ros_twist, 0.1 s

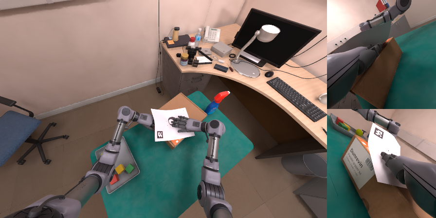R 496 -63 56, 6 37 -93, 0 93 37, 29, tips 56 104 74, 30 143 97, 5 153 102, -20 144 97, -44 122 85. L 448 150 68, -1 -38 -93, -8 92 -38, 29, tips 56 -104 74, 30 -143 97, 5 -153 102, -20 -144 98, -44 -122 85. Base. Camera 224 16 797, 47 12 -88, 25 -97 0

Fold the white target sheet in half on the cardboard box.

right_twist: {linear: {x: 0.000, y: 0.000, z: 0.000}, angular: {x: 0.00, y: 0.00, z: 0.00}}
right_gripper: {position: 0.026}
right_thumb: {thumb_x: 0.000, thumb_y: 0.000, thumb_z: 0.000}
right_index: {index_x: 0.000, index_y: 0.000, index_z: 0.000}
right_middle: {middle_x: 0.000, middle_y: 0.000, middle_z: 0.000}
right_ring: {ring_x: 0.000, ring_y: 0.000, ring_z: 0.000}
right_little: {little_x: 0.000, little_y: 0.000, little_z: 0.000}
left_twist: {linear: {x: 0.031, y: -0.060, z: 0.051}, angular: {x: 0.00, y: 0.00, z: 0.00}}
left_gripper: {position: 0.029}
left_thumb: {thumb_x: 0.000, thumb_y: 0.000, thumb_z: 0.000}
left_index: {index_x: 0.000, index_y: 0.000, index_z: 0.000}
left_middle: {middle_x: 0.000, middle_y: 0.000, middle_z: 0.000}
left_ring: {ring_x: 0.000, ring_y: 0.000, ring_z: 0.000}
left_little: {little_x: 0.000, little_y: 0.000, little_z: 0.000}
cmd_vel: {linear: {x: 0.000, y: 0.000}, angular: {z: 0.00}}
